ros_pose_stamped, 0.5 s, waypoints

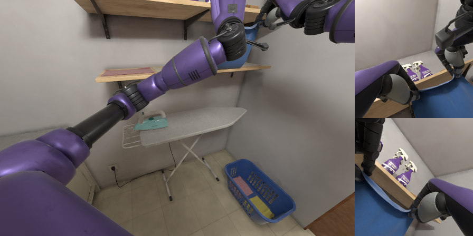R 1134 -30 1577, 83 42 -37, 33 16 93, 0, tips 26 69 219, 29 92 220, 11 79 110, -18 75 98, -39 73 89. L 971 132 1572, 94 29 -15, -14 -4 -99, 0, tips 26 -69 219, 29 -92 220, 11 -79 110, -18 -75 98, -39 -73 89. Camera 145 38 1453, 78 36 -51, 41 -91 -1
right_pose: {position: {x: 1.1335, y: -0.0298, z: 1.5767}, orientation: {x: 0.434, y: 0.705, z: 0.479, w: 0.292}}
right_gripper: {position: 0.0000}
right_thumb: {thumb_x: 0.0258, thumb_y: 0.0695, thumb_z: 0.2186}
right_index: {index_x: 0.0287, index_y: 0.0919, index_z: 0.2203}
right_middle: {middle_x: 0.0111, middle_y: 0.0788, middle_z: 0.1096}
right_ring: {ring_x: -0.0179, ring_y: 0.0751, ring_z: 0.0980}
right_little: {little_x: -0.0390, little_y: 0.0732, little_z: 0.0889}
left_pose: {position: {x: 0.9715, y: 0.1317, z: 1.5719}, orientation: {x: -0.608, y: 0.450, z: -0.386, w: 0.527}}
left_gripper: {position: 0.0000}
left_thumb: {thumb_x: 0.0259, thumb_y: -0.0686, thumb_z: 0.2193}
left_index: {index_x: 0.0287, index_y: -0.0918, index_z: 0.2203}
left_middle: {middle_x: 0.0115, middle_y: -0.0790, middle_z: 0.1095}
left_ring: {ring_x: -0.0178, ring_y: -0.0752, ring_z: 0.0981}
left_little: {little_x: -0.0388, little_y: -0.0731, little_z: 0.0887}

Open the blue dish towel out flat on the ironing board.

right_pose: {position: {x: 1.1376, y: -0.0276, z: 1.6544}, orientation: {x: 0.447, y: 0.699, z: 0.472, w: 0.300}}
right_gripper: {position: 0.0001}
right_thumb: {thumb_x: 0.0293, thumb_y: 0.1034, thumb_z: 0.2057}
right_index: {index_x: 0.0347, index_y: 0.0593, index_z: 0.2067}
right_middle: {middle_x: 0.0111, middle_y: 0.0786, middle_z: 0.1097}
right_ring: {ring_x: -0.0175, ring_y: 0.0751, ring_z: 0.0976}
right_little: {little_x: -0.0382, little_y: 0.0732, little_z: 0.0890}
left_pose: {position: {x: 0.9748, y: 0.1368, z: 1.6549}, orientation: {x: -0.598, y: 0.476, z: -0.401, w: 0.505}}
left_thumb: {thumb_x: 0.0295, thumb_y: -0.1038, thumb_z: 0.2062}
left_index: {index_x: 0.0350, index_y: -0.0588, index_z: 0.2068}
left_middle: {middle_x: 0.0115, middle_y: -0.0790, middle_z: 0.1094}
left_ring: {ring_x: -0.0179, ring_y: -0.0753, ring_z: 0.0981}
left_little: {little_x: -0.0377, little_y: -0.0726, little_z: 0.0887}
